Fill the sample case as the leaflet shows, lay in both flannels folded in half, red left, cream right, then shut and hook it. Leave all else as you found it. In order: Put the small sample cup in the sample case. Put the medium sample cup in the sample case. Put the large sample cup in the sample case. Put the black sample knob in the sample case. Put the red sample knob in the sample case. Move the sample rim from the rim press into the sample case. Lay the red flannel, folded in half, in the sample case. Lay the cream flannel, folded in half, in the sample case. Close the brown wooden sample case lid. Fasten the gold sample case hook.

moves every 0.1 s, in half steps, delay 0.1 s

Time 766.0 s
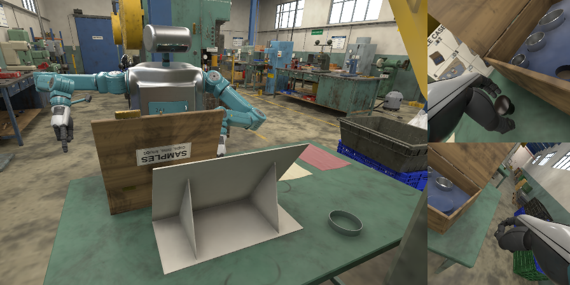C523 R366586447500600500521500402000t533578595i529610621m506540564e308542522 L506616460501600500486500599064t515492625i521413626m504414626e554584533

hold
Lt500498500i500502500m500503500
Lt500496500i500504500m500505500
Li500504500m500505500
Lt500496500i500505500m500505500
Lt500496500i500505500m500505500
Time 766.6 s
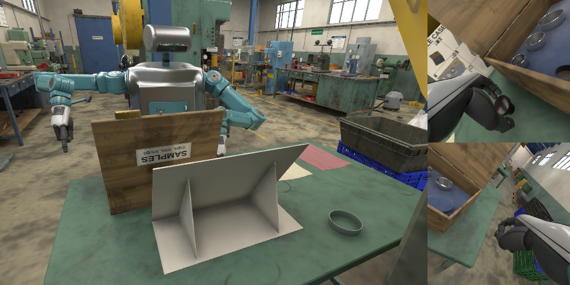C523 R366586447500600500521500402000t533578595i529610621m506540564e308542522 L506616460501600500486500599057t515489625i521417626m504418626e554584533

Lt500496500i500505500m500505500
Lt500496500i500505500m500505500
Lt500496500i500505500m500506500
Lt500496500i500505500m500506500
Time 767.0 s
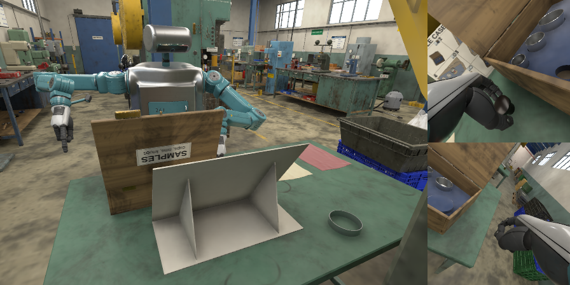C523 R366586447500600500521500402000t533578595i529610621m506540564e308542522 L506616460501600500486500599048t515485625i521422626m504423626e554584533

Lt500496500i500506500m500506500
Lt500496500i500506500m500506500
Lt500495500i500506500m500506500
Lt500497499i500502499m500501499
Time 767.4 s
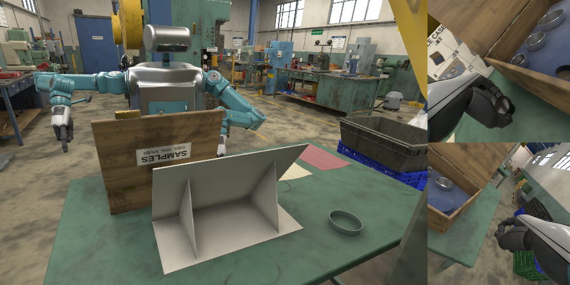C523 R366586447500600500521500402000t533578595i529610621m506540564e308542522 L506616460501600500486500599038t515482625i521428626m504431626e554584533

Lt500489498i500506498m500502498
Lt501482496i500510497m500504498
Lt501480496i499512497m500506498
Lm500507498
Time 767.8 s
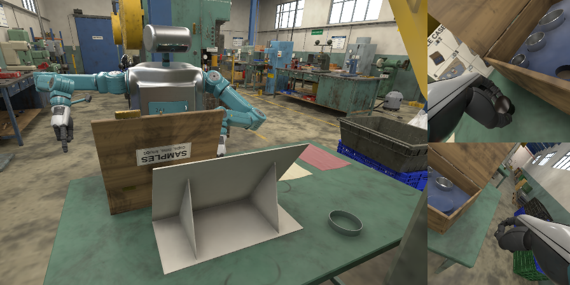C523 R366586447500600500521500402000t533578595i529610621m506540564e308542522 L506616460501600500486500599035t515480624i522429625m504431625e554584533

L500496500t502481496i499513497
L500478500
L500454497
L501434499501502501500
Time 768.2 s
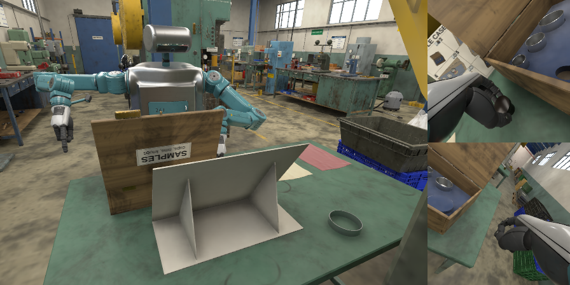C523 R366586447500600500521500402000t533578595i529610621m506540564e308542522 L506615460501600500486500599035t515480624i521429625m504431625e554584533

L500422500
L497418500500504500500
L490418502500506500500
L480426501500508500500e495464463
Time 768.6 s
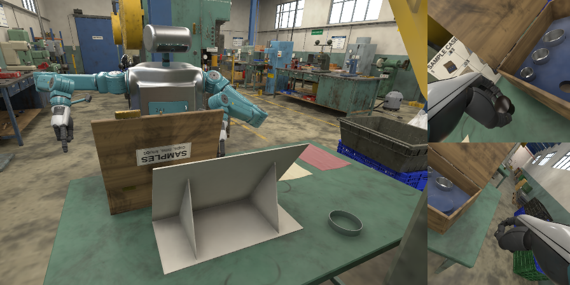C523 R366586447500600500521500402000t533578595i529610621m506540564e308542522 L506597460500600500488500599035t515480624i521429625m504431625e554577526

L466436502500510500500
L445462501500512500500
L428486499501514501500
L419500499501516501500
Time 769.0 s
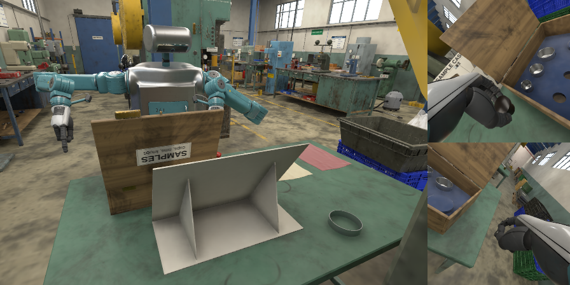C523 R366586447500600500521500402000t533578595i529610621m506540564e308542522 L499586460500600500494500600035t515480624i521429625m504432625e551573519

L418502501500516500500
L421504504500514500500
L425508505499514501500
L444524505499510501500
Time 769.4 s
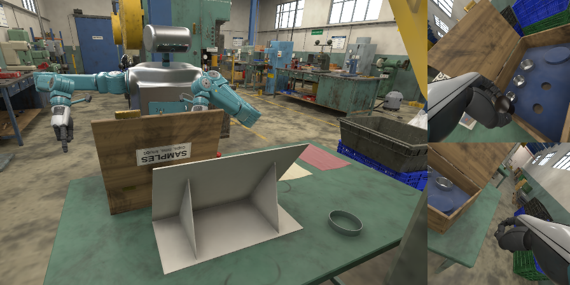C523 R366586447500600500521500402000t533578595i529610621m506540564e308542522 L481586461500600500506500600035t515480624i521429625m504432625e541574511

L465540506500506500500
L478544504500504500500
L485538502
L492522503
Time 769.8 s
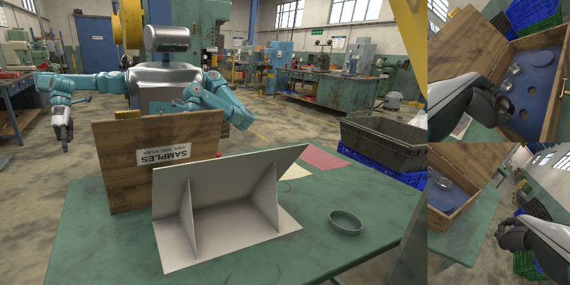C523 R366586447500600500521500402000t533578595i529610621m506540564e308542522 L472593462500600500511500599035t515480624i521429625m504432625e536578509

hold
hold
hold
L499514501500502500500
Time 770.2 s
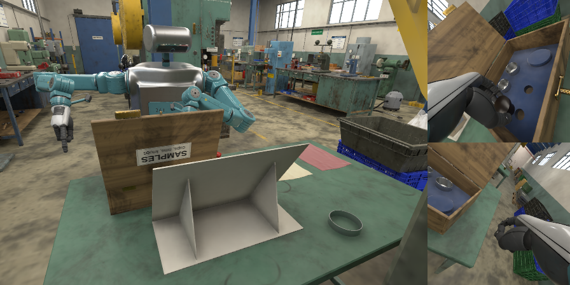C523 R366586447500600500521500402000t533578595i529610621m506540564e308542522 L471596462500600500512500599035t515480624i521429625m504432625e536579510

L497530503
L497540503500500500500
L497540503
L497534503
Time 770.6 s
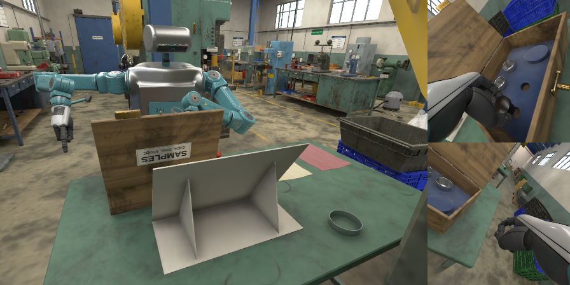C523 R366586447500600500521500402000t533578595i529610621m506540564e308542522 L471604463500600500512500599035t515480624i521430625m504432625e536583513

L499526504
L499516504
hold
hold
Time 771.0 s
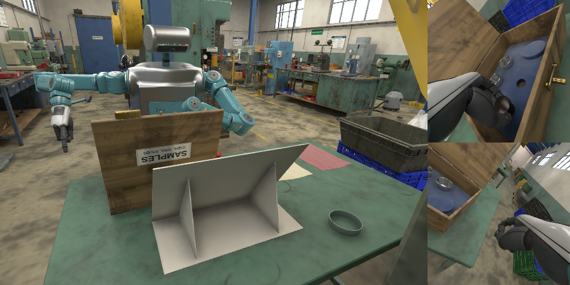C523 R366586447500600500521500402000t533578595i529610621m506540564e308542522 L471607464500600500512500599035t515480624i521430625m504432625e537585515

hold
L500502500
L503506500
L504508498e506496503
L503508500
L501510501
